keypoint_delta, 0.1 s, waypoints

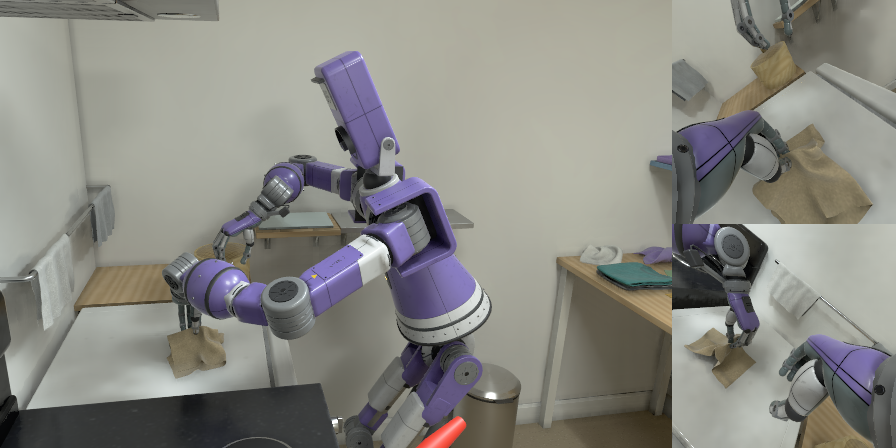R -269 541 1422, -14 99 -6, -90 -15 -42, 40, tips 15 20 124, 21 74 126, 4 74 125, -13 75 122. L -336 659 1236, 1 100 -1, 24 -1 -97, 0, tips 17 -47 121, 21 -58 125, 4 -56 124, -13 -53 122. Base. Camera 724, 1 29 96, 100 -2 0

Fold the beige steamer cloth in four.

R525542456478501491480489493t500500500i500500500 L497497503t501485493i498513495m500505498r500500500 B500500500
